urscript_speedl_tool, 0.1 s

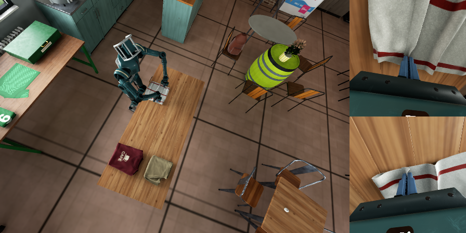R 34 1923 946, 0 100 0, -94 0 35, 2. L 127 1924 1199, 0 100 0, -94 0 35, 2. Base. Camera 2724, 14 93 35, 99 -15 0

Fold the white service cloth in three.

speedl(in_tool([0.001, 0.014, 0.005, 0.00, 0.00, 0.00]), a=5) # right
rq_move(215) # right
speedl(in_tool([0.007, 0.013, 0.006, 0.00, 0.00, 0.00]), a=5) # left
rq_move(215) # left
set_base([0.000, 0.000, 0.00])
